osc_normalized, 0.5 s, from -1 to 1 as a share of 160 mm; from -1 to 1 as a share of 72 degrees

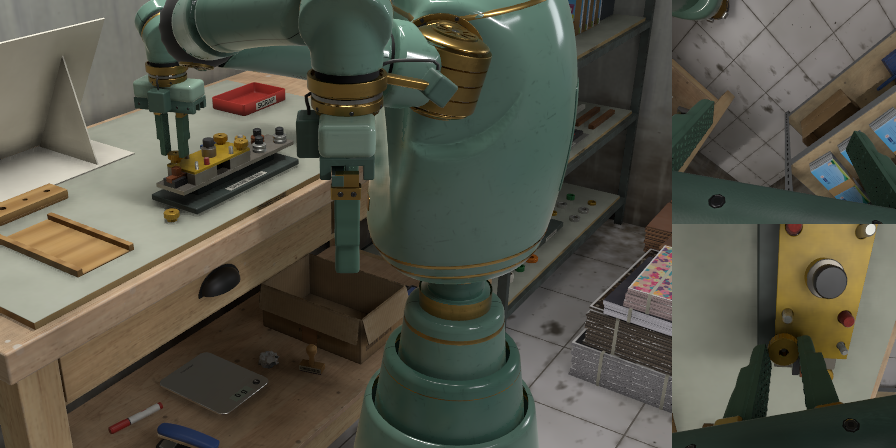R 484 -88 105, 0 1 -100, -95 31 0, 24. L 184 577 276, 0 0 -100, 0 100 0, 110. Base. Camera 181 1317 638, 2 -90 -43, -100 -2 -1

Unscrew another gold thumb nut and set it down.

[0.000, 0.000, 0.000, -0.003, -0.006, 0.827, 0.77, 0.000, 0.000, 0.000, 0.000, 0.000, 0.000, -1.00, 0.000, 0.000, 0.000]
